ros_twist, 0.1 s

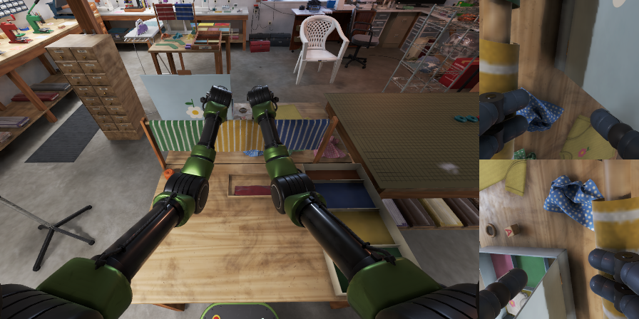R 884 -80 364, 47 -2 -88, -88 4 -47, 49, tips 0 -34 145, 12 31 146, -12 32 146. L 885 79 364, 47 3 -88, 88 5 47, 49, tips 0 34 145, 12 -32 146, -12 -32 146. Base. Head 0 48. Camera 115 0 881, 67 0 -74, 0 -100 0

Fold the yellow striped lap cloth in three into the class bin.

right_twist: {linear: {x: 0.000, y: 0.000, z: 0.000}, angular: {x: 0.00, y: 0.00, z: 0.00}}
right_gripper: {position: 0.050}
right_thumb: {thumb_x: 0.000, thumb_y: 0.000, thumb_z: 0.000}
right_index: {index_x: 0.000, index_y: 0.000, index_z: 0.000}
right_middle: {middle_x: 0.000, middle_y: 0.000, middle_z: 0.000}
left_twist: {linear: {x: 0.000, y: 0.000, z: 0.000}, angular: {x: 0.00, y: 0.00, z: 0.00}}
left_gripper: {position: 0.050}
left_thumb: {thumb_x: 0.000, thumb_y: 0.000, thumb_z: 0.000}
left_index: {index_x: 0.000, index_y: -0.009, index_z: -0.001}
left_middle: {middle_x: 0.000, middle_y: 0.000, middle_z: 0.000}
cmd_vel: {linear: {x: 0.000, y: 0.000}, angular: {z: 0.00}}
head: {pan: 0.00, tilt: 0.00}
